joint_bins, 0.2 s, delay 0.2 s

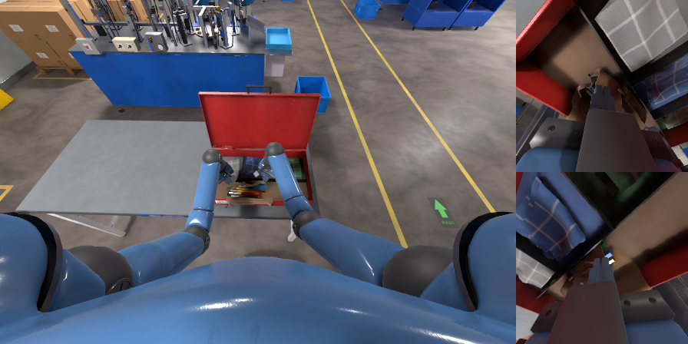R joints -17 23 75 6 -96 53, 551 -44 888, 0 11 -99, -57 -81 -9, 3. L joints -4 14 87 8 -98 46, 530 154 884, 4 -14 -99, 66 -74 13, 2. Torso joints 759. Base. Head 0 58. Camera 100 0 1671, 53 0 -85, 0 -100 0

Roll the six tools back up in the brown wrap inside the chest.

129 123 136 133 126 151 6 131 127 130 133 124 146 3 128 128 128 128 128 128
